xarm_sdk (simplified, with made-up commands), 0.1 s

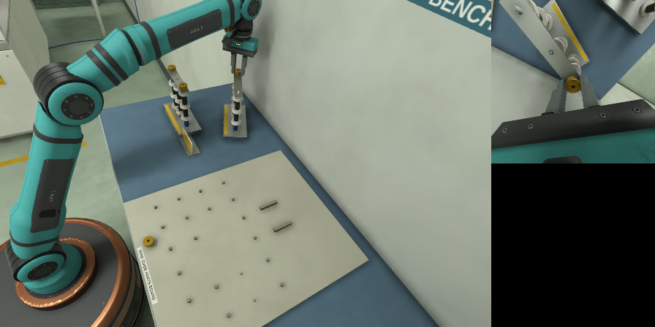R 893 4 198, -1 0 -100, -52 85 0, 25. Base. Camera 304 -654 701, 48 45 -75, 76 -64 10
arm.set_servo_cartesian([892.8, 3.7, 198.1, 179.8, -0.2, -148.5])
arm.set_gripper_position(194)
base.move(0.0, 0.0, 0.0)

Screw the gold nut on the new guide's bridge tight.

arm.set_servo_cartesian([893.2, 3.2, 198.7, 180.2, -0.2, -172.5])
arm.set_gripper_position(0)
base.move(-0.1, -0.2, 0.0)
